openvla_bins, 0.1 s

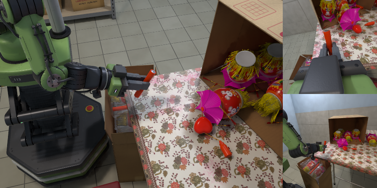R 8 -37 832, 89 7 45, 26 74 -62, 18. Camera 704, 0 -65 -76

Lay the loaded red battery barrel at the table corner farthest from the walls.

131 129 131 124 117 137 24
